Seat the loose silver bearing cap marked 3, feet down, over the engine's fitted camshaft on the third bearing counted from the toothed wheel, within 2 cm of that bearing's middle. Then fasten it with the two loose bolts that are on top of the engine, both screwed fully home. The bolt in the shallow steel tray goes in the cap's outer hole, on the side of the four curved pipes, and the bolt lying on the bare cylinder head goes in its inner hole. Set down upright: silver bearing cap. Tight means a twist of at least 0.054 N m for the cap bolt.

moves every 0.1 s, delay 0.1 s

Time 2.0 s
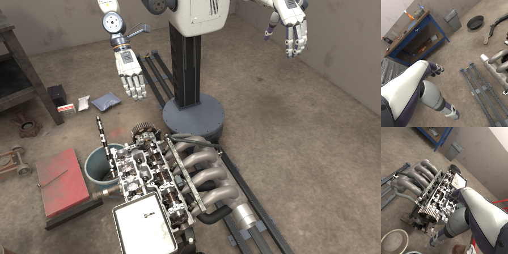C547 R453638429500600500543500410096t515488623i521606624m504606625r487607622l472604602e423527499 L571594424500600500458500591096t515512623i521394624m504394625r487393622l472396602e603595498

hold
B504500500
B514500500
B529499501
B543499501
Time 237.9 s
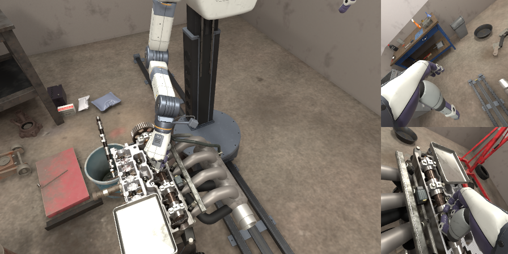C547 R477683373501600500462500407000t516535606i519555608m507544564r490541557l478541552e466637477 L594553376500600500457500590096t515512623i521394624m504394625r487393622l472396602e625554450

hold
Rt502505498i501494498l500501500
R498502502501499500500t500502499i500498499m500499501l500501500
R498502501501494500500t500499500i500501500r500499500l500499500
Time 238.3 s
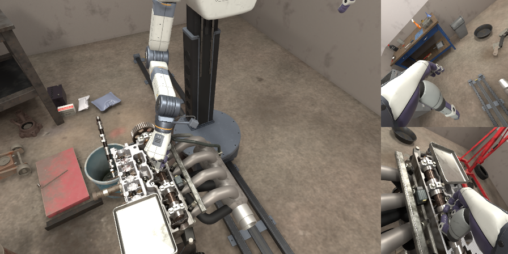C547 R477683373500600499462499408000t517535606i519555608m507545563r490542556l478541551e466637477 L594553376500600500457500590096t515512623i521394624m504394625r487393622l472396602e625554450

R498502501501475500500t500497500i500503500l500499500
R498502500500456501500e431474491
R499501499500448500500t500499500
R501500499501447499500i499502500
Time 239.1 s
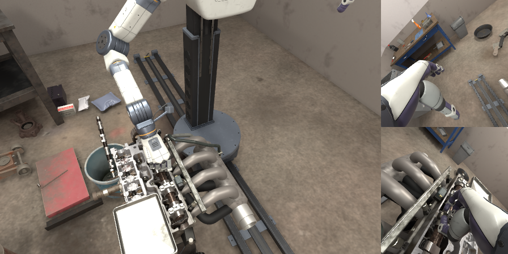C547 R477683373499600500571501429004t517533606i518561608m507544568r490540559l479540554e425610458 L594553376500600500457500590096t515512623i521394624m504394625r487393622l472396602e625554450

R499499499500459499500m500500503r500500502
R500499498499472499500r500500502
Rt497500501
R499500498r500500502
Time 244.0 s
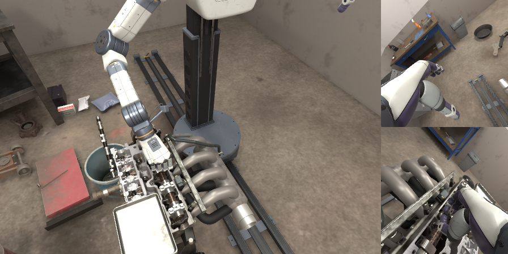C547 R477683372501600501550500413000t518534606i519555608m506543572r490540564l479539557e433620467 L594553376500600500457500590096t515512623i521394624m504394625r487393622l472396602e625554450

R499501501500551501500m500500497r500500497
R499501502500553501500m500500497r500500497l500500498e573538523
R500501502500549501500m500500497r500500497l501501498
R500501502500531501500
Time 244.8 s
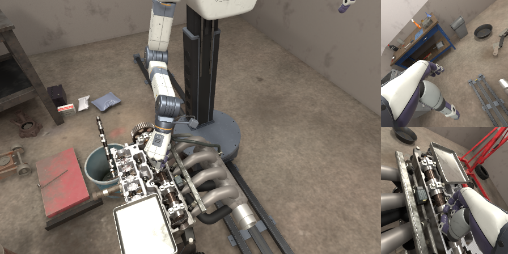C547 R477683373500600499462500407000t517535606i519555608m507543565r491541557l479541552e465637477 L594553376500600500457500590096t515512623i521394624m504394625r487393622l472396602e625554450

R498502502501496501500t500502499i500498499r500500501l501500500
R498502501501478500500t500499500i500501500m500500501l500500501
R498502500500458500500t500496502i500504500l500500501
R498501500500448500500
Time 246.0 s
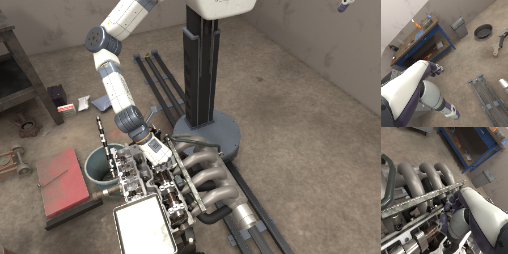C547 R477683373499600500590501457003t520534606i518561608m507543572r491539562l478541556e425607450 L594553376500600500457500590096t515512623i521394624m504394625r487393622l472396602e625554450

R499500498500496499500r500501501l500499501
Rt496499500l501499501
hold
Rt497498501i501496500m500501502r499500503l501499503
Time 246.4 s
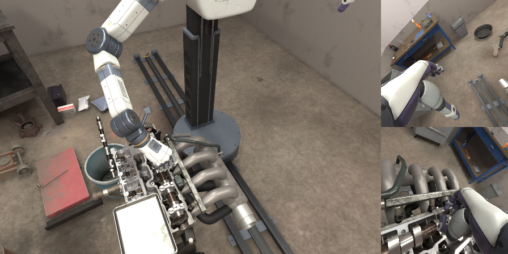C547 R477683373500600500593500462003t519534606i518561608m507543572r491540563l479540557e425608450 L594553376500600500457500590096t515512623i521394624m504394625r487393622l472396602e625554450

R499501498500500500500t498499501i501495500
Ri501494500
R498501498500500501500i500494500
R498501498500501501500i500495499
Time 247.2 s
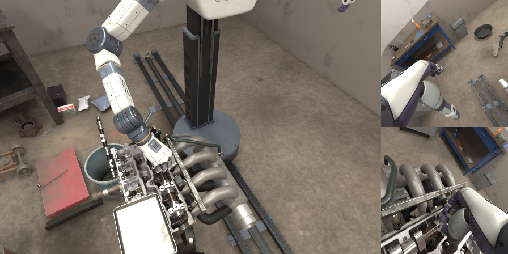C547 R477683372500600501577500436000t518534606i519555608m507544573r490540565l479539559e427613459 L594553376500600500457500590096t515512623i521394624m504394625r487393622l472396602e625554450

R498501500499545501500m500500497r500500497l501501497e530536540
R498501500500548501500m500500497r500500497
R498501501500550500500m500500497l500500498
R499501501500553500500m500500497r500500497l500500498
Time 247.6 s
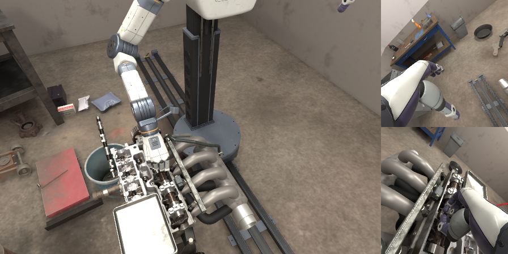C547 R476683372500600500521500402000t518535606i519555608m507544569r490540561l479540555e445629474 L594553376500600500457500590096t515512623i521394624m504394625r487393622l472396602e625554450

R499501502500552501500e575531514
R500501502500535501500m500500497r500501497l500501498
R499501502500514501500
R498501502501503501500t503508496i502492496m500500497r500501498l500501498
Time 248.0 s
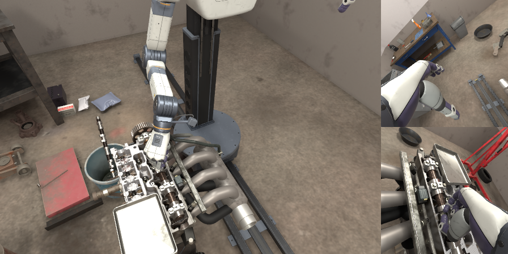C547 R477683373501600499463500407000t516535606i519556608m507544566r490540558l478540553e466637477 L595553376500600500457500590096t515512623i521394624m504394625r487393622l472396602e625554450

hold
hold
R499502501500499500500t501506497i500493497m500501499r500501499l500501499
R498503501500495500500t500502499i500497499m500501500l500501500
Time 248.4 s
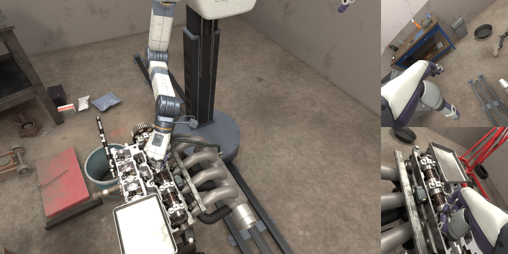C547 R476683373500600500462500408000t518535606i520555608m507544563r490541557l478541552e466637477 L594553376500600500457500590096t515512623i521394624m504394625r487393622l472396602e625554450

R498503501501477500500t499499500i499501500m500500501r500500501l500500501e461489498
R498503500501457501500t500497500i500503500r500499501l500499501
R499503500500448500500i500503500
R500502500500447499500t500497500
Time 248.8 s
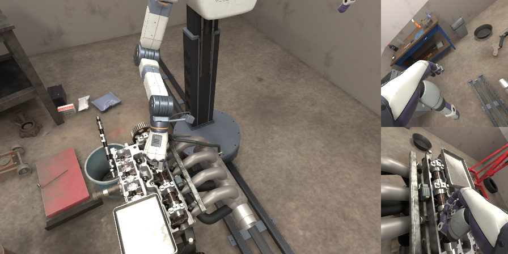C547 R476683373499600500500500400002t518534606i520557607m507545564r490541558l478541552e444629474 L594553376500600500457500590096t515512623i521394624m504394625r487393622l472396602e625554450

R501500499501449499500t499500500i500501500
R501499499501453500500t500501500e453448454
R500500499500456499500i500502500m500500501r500500501e474460459
R500500499500457499500i499502500m500499504r500500502l501499502
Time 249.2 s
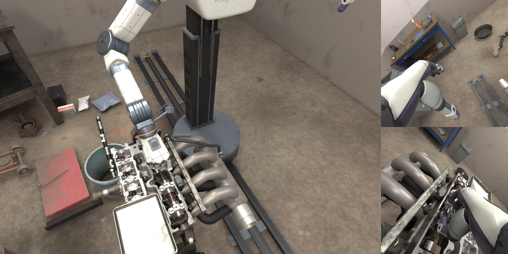C547 R477684373499600501564501423004t518533606i520559608m507544564r490541558l478541552e425610458 L594553376500600500457500590096t515512623i521394624m504394625r487393622l472396602e625554450

R499499498500458499500
R499498498500471499500t499500500r500500502
R499498498499486499500l500500501
R499499498t497500500
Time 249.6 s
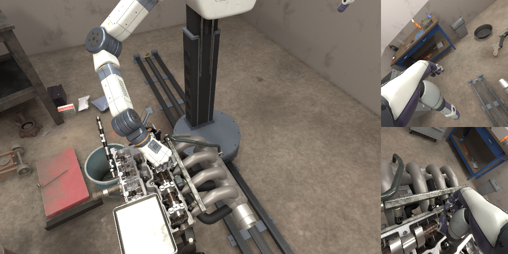C547 R477684373500600500592501461004t520533606i519560608m507543568r490541560l479540554e425607450 L594553376500600500457500590096t515512623i521394624m504394625r487393622l472396602e625554450

Rt496500500
Rt497504500i500497500m499500506r500500506l501499505
R499500497500500500500t498505500i500495500
hold
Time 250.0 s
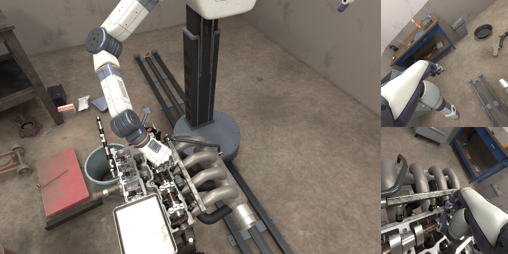C547 R477684373500600500593500462002t519534606i519559608m506543571r490540564l479539557e425607450 L594553376500600500457500590096t515512623i521394624m504394625r487393622l472396602e625554450

Ri499500500l500500501
R499500497500502500500
R499500497500515500500i500500499
R499500497500530500500t498499499i501498499e500513525
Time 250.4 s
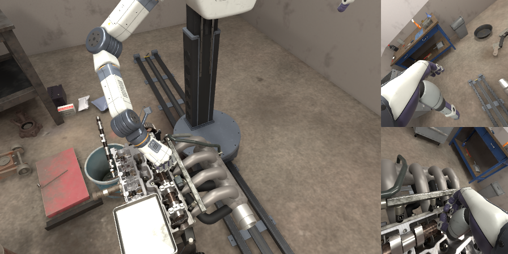C547 R477684373500600501591500459000t520537606i518558608m506543574r490541566l479539559e425607451 L594553376500600500457500590096t515512623i521394624m504394625r487393622l472396602e625554450

R498501498500540500500t498502498i501495498m500500499r500500498l500500499e507524536
R498501499499543500500t499505496i501492496m500500497r500500497l501500497e515530539
R499500499499543501500t500506497
R499500500500546500500t500507497i501493497m500500497r500500497l501501497e544543539
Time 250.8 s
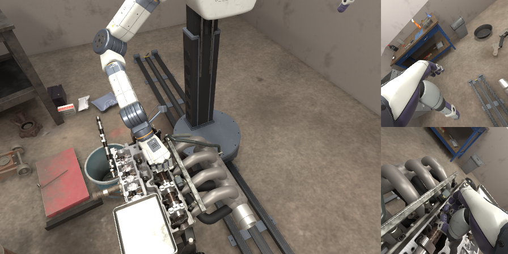C547 R476684373500600500555500417000t518536606i519557607m506543572r490541564l479539558e431618466 L594553376500600500457500590096t515512623i521394624m504394625r487393622l472396602e625554450

R498500500500550500500m500500497r500500497l500500497
R499500501500553501500m500500497e569541527
R499500501500553502500i501492496m500500497r499500497l500500498
R499501501500539501500
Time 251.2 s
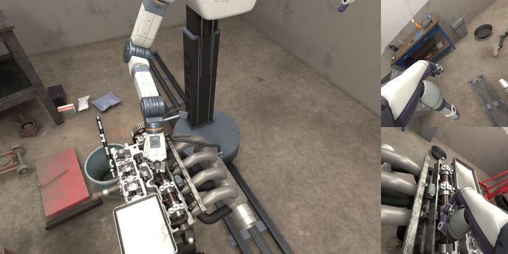C547 R476683373501600500487500401000t517536606i518557608m506543568r491540561l479539554e458635477 L594553376500600500457500590096t515512623i521394624m504394625r487393622l472396602e625554450

R497502501500518501500t503508496m500500497r500501497l500501498
hold
R496502502i501493496m500500497r500501498l500501498
Rt503507497i501494497
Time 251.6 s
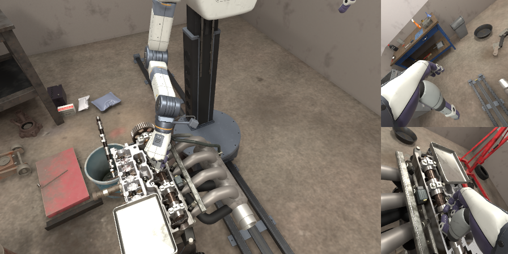C547 R477683373500600499462499407000t516536606i519556608m506544565r490541558l479540552e465637477 L594553376500600500457500590096t515512623i521394624m504394625r487393622l472396602e625554450

Rt501503499i500497499m500501500l500501500
R496502502501499500500t500499500i500501500m500500502r500500501l500499501
R496502501501484500500t500497500i500503500l500499501
R496503500501463501500t500496501
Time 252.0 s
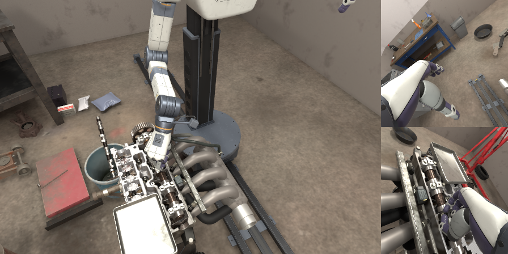C547 R477683373500600500465500406000t516535606i519556607m506544565r490541558l478540552e462636477 L594553376500600500457500590096t515512623i521394624m504394625r487393622l472396602e625554450

R497502500500450500500t500498500
R499501499500446499500
R501501499500449499500i499502501
R501500499500452499500
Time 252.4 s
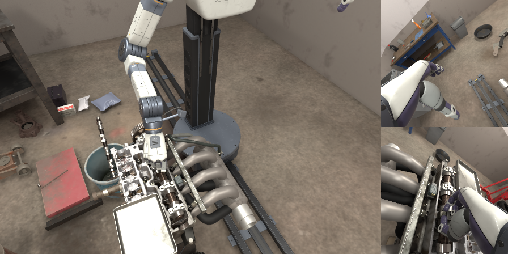C547 R476684373500600500540500408003t516533606i518559608m506544566r490541558l478540552e433620468 L593553376500600500457500590096t515512623i521394624m504394625r487393622l472396602e625554450

R500500500501455500500i499502500m500500503r500500502l501500502e466454456
R499499499500457500500i500501500m500500504l500500503
R499499498500458499500t500501500m500500502
R499499498500467498500m500500501r500499502l500500502
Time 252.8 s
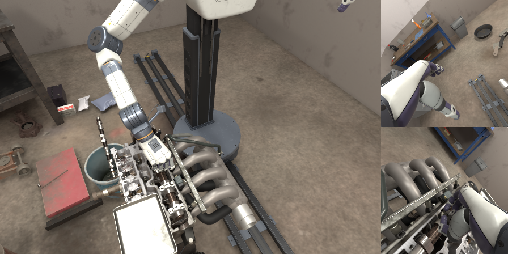C547 R477684373499600500582501442004t517533606i518561608m506543569r490541560l478540555e424607452 L594553376500600500457500590096t515512623i521394624m504394625r487393622l472396602e625554450

R499498497500482499500
R499499497
Rt497501500
hold
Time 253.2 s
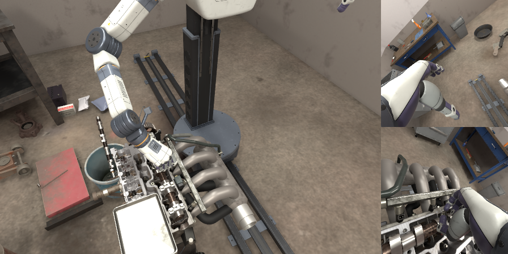C547 R477684373500600501593501462004t519533607i518561608m506543569r490540562l478540556e425607450 L594553376500600500457500590096t515512623i521394624m504394625r487393622l472396602e625554450

Rt498505500i500495500m500500505r500500505l501499504
Rt499505500
R499500497499501500500i501495500
Ri500500499
R498500497500509500500i500500499
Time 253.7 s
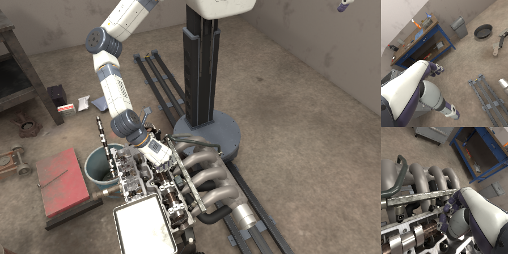C547 R477684373500600500592500461000t520536607i519557609m506543573r490540566l479539560e425607450 L594553376500600500457500590096t515512623i521394624m504394625r487393622l472396602e625554450

R498500497500525500500t498498499i500498499e498508520
R498500497500538500500t498501498i501495499m500500499r500500499l500501499e504520534
R498501499499543500500t498504496i501493497m500500497r500500497l500500497e512527539
R498500500499543500500t499507496i501492496m500500497l501500497
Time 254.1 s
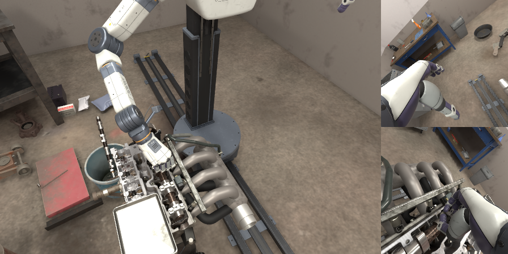C547 R477684372500600501571500429000t519535606i519556608m506543573r490540566l479539559e427614461 L594553376500600500457500590096t515512623i521394624m504394625r487393622l472396602e625554450

R498500500500545500500t500507497i501493496m500500497r500500497l501500497
R498500500500549501500t501507497i502492496m500500497r500500497l501501497e557547538
R498501501500552501500m500500497e569545531
R499501502500554501500m500500497r500500497l500500498
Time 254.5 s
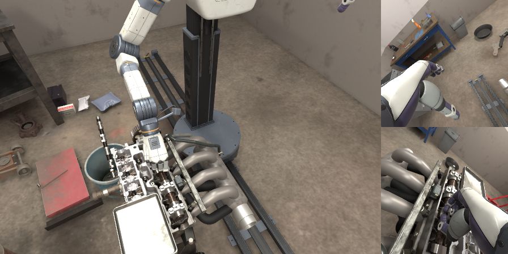C547 R476683373501600500512500401000t518536606i519556608m506543569r490540562l479539555e448631475 L594553376500600500457500590096t515512623i521394624m504394625r487393622l472396602e625554450

R500501502500544501500m500500497r500500497l500500498e563524508
R499502501500524501500
R498502501m500500497r500501497l500501498
R497502501501501501500
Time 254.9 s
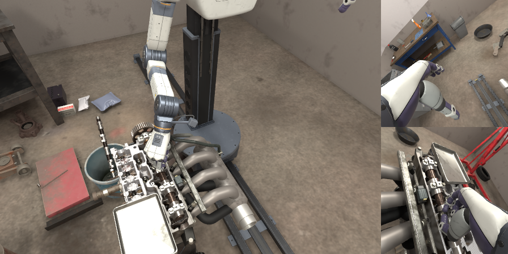C547 R477683373501600499462499407000t517536606i520556608m506543566r491540559l479540553e465637477 L594553376500600500457500590096t515512623i521394624m504394625r487393622l472396602e625554450

hold
Rt503507496m500501499r499501499l500501499
Rt502504498i500495497
R497503501t500501500i500499500m500500501r500500501l500500501
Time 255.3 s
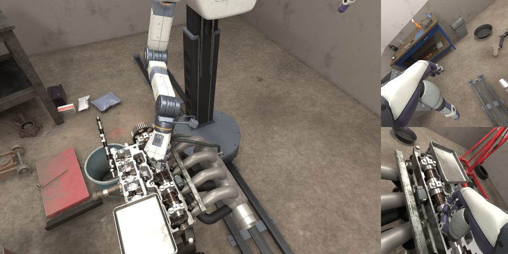C547 R477683373500600500462500407000t517536606i520555608m506544563r490541557l479541551e465637477 L594553376500600500457500590096t515512623i521394624m504394625r487393622l472396602e625554450

R497503501501491500500t500498500i500502500m500499501r501499501l500499501
R497503501501475500500t500496500i500504500
R498503500500462500500
R499502499500457500500t500499500
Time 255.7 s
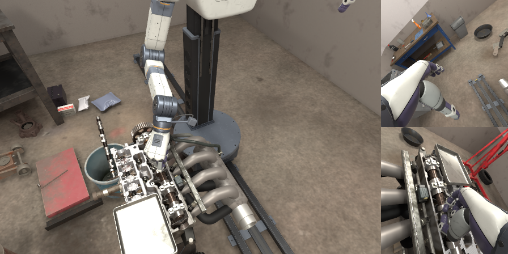C547 R476683373500600500483500401002t517533606i520557607m506543564r491541558l478540552e453633476 L594553376500600500457500590096t515512623i521394624m504394625r487393622l472396602e625554450

R500501499500456500500t500501500
R501500499500455499500i499502500m500500501r500500501l501500501
R501500499501456499500m500500505r499499502l501499504
R500500499501458499500i498501500m500500506r499501504e463454457
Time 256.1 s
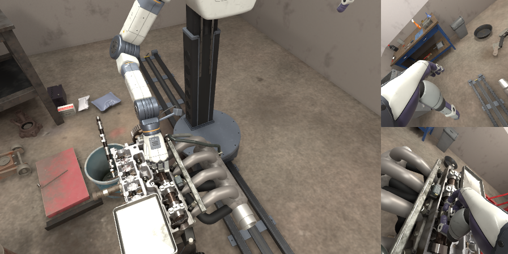C547 R476684373500600500543500410003t517533606i520560608m506543565r491540558l479540553e429616464 L594553376500600500457500590096t515512623i521394624m504394625r487393622l472396602e625554450

R499499499500465499500i499500500m500500506r499501504l500500503
R498499498499479499500m500500503r500500503l500500502
R498499499t500500501
hold
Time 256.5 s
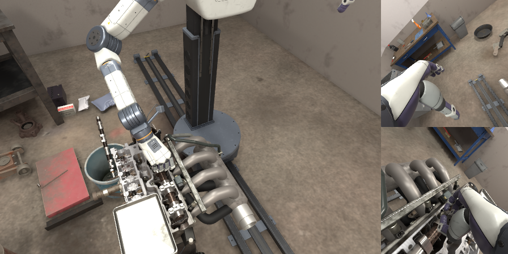C547 R477684372500600500575500434003t518533606i519561608m506543571r490541563l479539557e424608456 L594553376500600500457500590096t515512623i521394624m504394625r487393622l472396602e625554450

hold
Rt499504500i500495500m500501503r500500503l500500502
Rt499504500
R499501499500501500500i500495500
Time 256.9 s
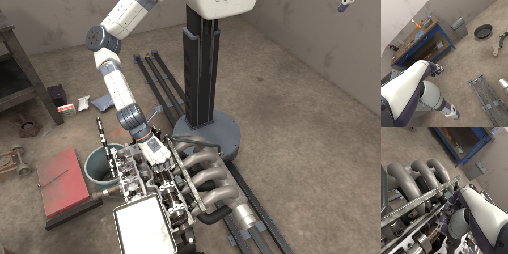C547 R477684373500600500575500434001t519535607i518558608m506543573r490540565l479539558e423608456 L594553376500600500457500590096t515512623i521394624m504394625r487393622l472396602e625554450

R499501499500504500500t499499500i500499500
R500501500501517500500t499504496i501494496m500500499r500500499l500500499e509518518
R499501500501531500500t500511493i503488492m500500497r500500497l500500497e521533533
R499501501500541500500t501516490i503485490l501500497
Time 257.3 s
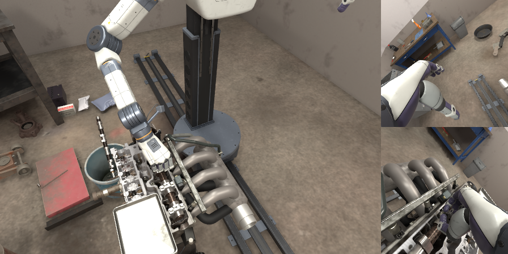C547 R477684372501600500563500422000t518535606i519556608m506544573r490540565l479539559e427615463 L594553376500600500457500590096t515512623i521394624m504394625r487393622l472396602e625554450

R499500501500547501500m500500497r500500497
R499500501500551501500t501516491i503484490m500500497r500500497l501501498
R499501501500554501500m500500497l500500498
R500501501500549501500t502516491m500500497r500500497l500500498
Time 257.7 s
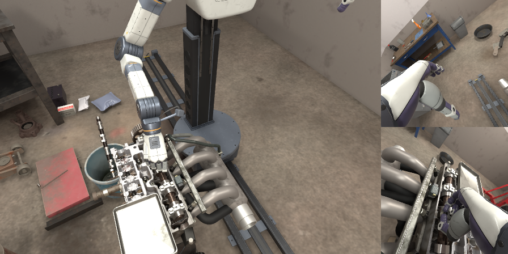C547 R476684373501600500501500400000t518536606i520556608m506544569r490540561l479540555e452633476 L594553376500600500457500590096t515512623i521394624m504394625r487393622l472396602e625554450

R499501501500530501500m500500497r500500497l500500498
hold
Rt507516490i502483488m500500497r500501498l500501498
hold
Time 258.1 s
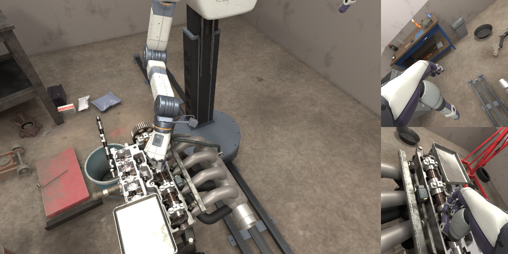C547 R477683373500600499466499406000t514536606i520556609m507544566r491540558l479540553e464637477 L594553376500600500457500590096t515512623i521394624m504394625r487393622l472396602e625554450

Rt505511494i501488493
R497502501501500500500t501503499i500497499m500500501r500499501l500499501
R497502501501493500500t500499500i501501500m500500502
R496502500501473500500t500496501i501504500
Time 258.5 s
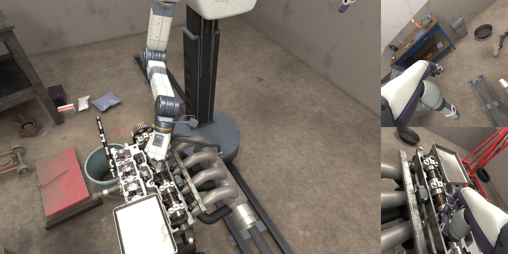C547 R477683373500600500467500406000t514535606i519556609m507544565r491540558l478540552e462636477 L594553376500600500457500590096t515512623i521394624m504394625r487393622l472396602e625554450

R497502499500455500500
R499501499500448499500t500498500
R501501499501449499500
R502500499501451499500i500502500m500500502r500500502l500500502
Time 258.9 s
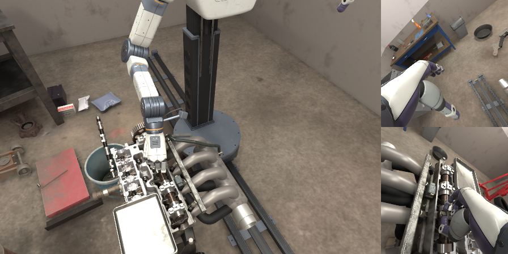C547 R476684373499600500526500403005t514532607i520560609m507544566r491540559l478540553e435622469 L593553376500600500457500590096t515512623i521394624m504394625r487393622l472396602e625554450

R501500500500454499500t501501500i499501500m500500503e461454457
R499499499500464499500t501501500
R499499499500481499500i500499499r500500501l501500501
Ri500498498
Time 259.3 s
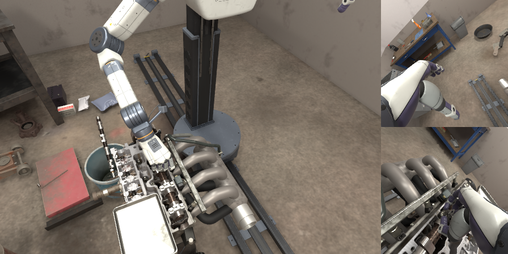C547 R476684373499600500574501433007t517532607i519563610m506544569r491540561l478540555e424609456 L594553376500600500457500590096t515512623i521394624m504394625r487393622l472396602e625554450

Rt498502499
Rt500502499i499497498m500500505r499501505l500500504
R500499498t501505498i500496498m500500504r499501504
Rt502510495i501491496m500500501r499501501l500500501
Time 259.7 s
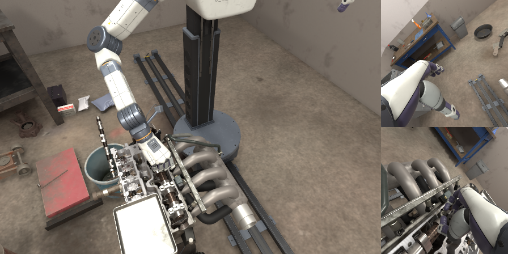C547 R476684373499600500575501434005t517532607i518561607m507544572r490540564l479539557e424609456 L594553376500600500457500590096t515512623i521394624m504394625r487393622l472396602e625554450

R501499498500500499500t502516492i503487493m500500497r500500497l500500497
Rt501515492i502488493r500500497l501500497
R501500499500508500500t500515492i501487493m500500497r500500497l501501498e503506507
R500501499500524500500t501516491m500500497r500500497l501501498e510518521
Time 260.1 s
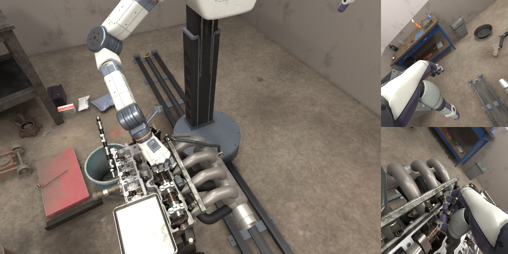C547 R476683372500600500574500433000t519536606i525555606m507544570r490540562l479539556e424609457 L594553376500600500457500590096t515512623i521394624m504394625r487393622l472396602e625554450

R500501499500537500500m500500497l500500498
R499501498499544500500i500487492m500500497r500501497l500500498e538543538
R497501497499548501500t506516490m500500497r500501497l500500498
R496501498500552501500
